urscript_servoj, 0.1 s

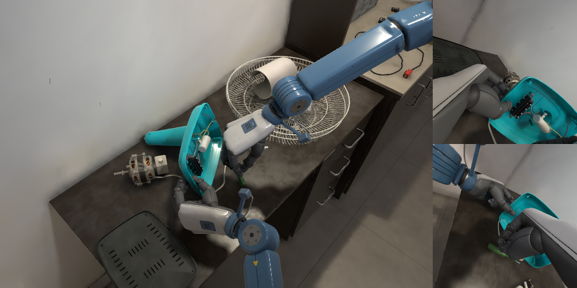R joints 92 43 -119 105 79 -26 6, 694 -112 811, 1 0 -100, 51 86 1, 0, tips 21 60 176, 33 75 178, 7 70 176, -14 57 90, -30 55 82. L joints 9 13 -39 106 -42 -56 147, 763 33 816, 81 -53 -26, -51 -85 14, 1, tips 23 -56 175, 33 -80 177, 9 -76 177, -14 -61 79, -31 -59 73. Torso joints 364. Camera 324 402 1636, 45 -48 -75, -72 -69 2
servoj([1.6046, 0.7577, -2.0713, 1.8248, 1.3818, -0.4530, 0.1055]) # right
rq_move(255) # right
set_thumb([0.021, 0.060, 0.176]) # right
set_index([0.033, 0.075, 0.178]) # right
set_middle([0.007, 0.070, 0.176]) # right
set_ring([-0.014, 0.057, 0.090]) # right
set_little([-0.030, 0.055, 0.082]) # right
servoj([0.1563, 0.2291, -0.6824, 1.8443, -0.7284, -0.9796, 2.5635]) # left
rq_move(253) # left
set_thumb([0.023, -0.056, 0.175]) # left
set_index([0.033, -0.080, 0.177]) # left
set_middle([0.009, -0.076, 0.177]) # left
set_ring([-0.014, -0.061, 0.079]) # left
set_little([-0.031, -0.059, 0.073]) # left
set_torso([0.364])

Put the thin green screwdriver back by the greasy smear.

rq_move(158) # right
set_thumb([0.020, 0.000, 0.179]) # right
set_index([0.027, 0.134, 0.180]) # right
set_middle([0.008, 0.056, 0.117]) # right
set_ring([-0.014, 0.057, 0.092]) # right
set_little([-0.030, 0.055, 0.083]) # right
servoj([0.1568, 0.2315, -0.6834, 1.8440, -0.7280, -0.9757, 2.5629]) # left
rq_move(255) # left
set_thumb([0.019, -0.073, 0.169]) # left
set_index([0.031, -0.068, 0.173]) # left
set_middle([0.008, -0.068, 0.173]) # left
set_little([-0.032, -0.059, 0.073]) # left
